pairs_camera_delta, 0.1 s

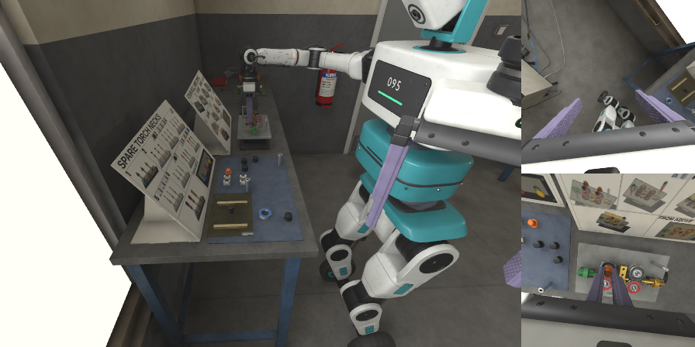R -49 -249 1061, -1 81 59, -5 -59 81, 17. L 204 77 270, -1 81 59, -84 -33 44, 128. Base. Camera 542, 1 -81 -59

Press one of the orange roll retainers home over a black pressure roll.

R: position x=+0 y=+2 z=+2 rotation rx=-0.1 ry=+0.0 rz=-0.1 grip=-17 | L: rotation rx=+0.0 ry=+0.1 rz=+0.1 | base forward=+0 left=+0 turn_left=+0.0
